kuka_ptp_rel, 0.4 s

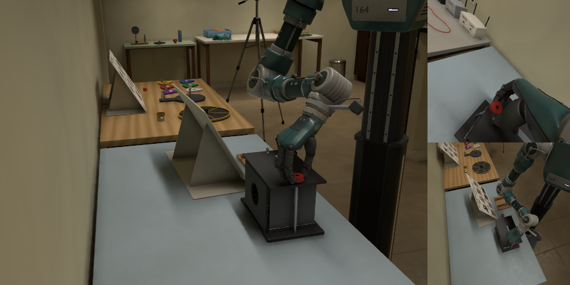R joints 11 23 -57 117 -15 -96 79, 386 -31 166, 0 1 -100, 92 -38 0, 22, tips 14 27 124, 24 64 125, 6 63 125, -10 43 56, -22 42 51. Torso joints 902. Base. Camera 1208 411 575, -72 -61 -33, -64 77 -2

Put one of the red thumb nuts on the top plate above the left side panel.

PTP_REL {A1 -1.58, A2 -7.58, A3 3.80, A4 -4.59, A5 -5.72, A6 -9.21, A7 8.99}
GRIP(6.3)
